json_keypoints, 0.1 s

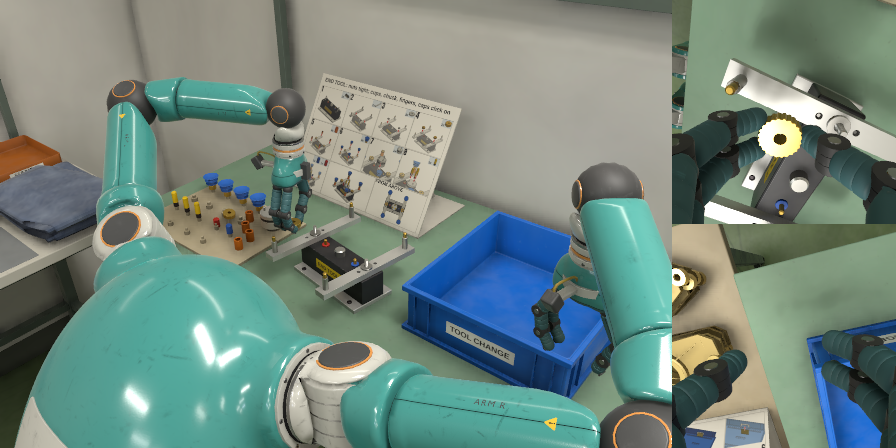R 368 -379 183, 0 -1 -100, 15 99 -1, 51, tips 0 -34 145, 12 34 147, -12 34 147. L 416 225 128, -2 0 -100, 97 26 -2, 21, tips 0 18 145, 12 -19 146, -12 -19 146. Camera -286 -602 774, 60 61 -52, 69 -72 -4
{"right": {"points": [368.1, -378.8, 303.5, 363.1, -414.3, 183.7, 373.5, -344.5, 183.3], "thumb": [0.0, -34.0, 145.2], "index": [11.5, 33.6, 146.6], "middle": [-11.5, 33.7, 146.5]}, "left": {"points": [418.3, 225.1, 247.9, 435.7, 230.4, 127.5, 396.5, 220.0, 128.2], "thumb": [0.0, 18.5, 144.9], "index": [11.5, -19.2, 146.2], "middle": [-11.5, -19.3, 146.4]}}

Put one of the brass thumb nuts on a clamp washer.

{"right": {"points": [368.1, -379.3, 303.2, 363.1, -414.6, 183.3, 373.5, -344.8, 183.1], "thumb": [0.0, -34.0, 145.0], "index": [11.5, 33.7, 146.5], "middle": [-11.5, 34.1, 146.4]}, "left": {"points": [431.1, 165.3, 258.4, 441.4, 169.1, 138.2, 417.8, 159.0, 138.6], "thumb": [0.0, 3.3, 138.5], "index": [11.5, -7.1, 142.2], "middle": [-11.5, -7.4, 142.4]}}
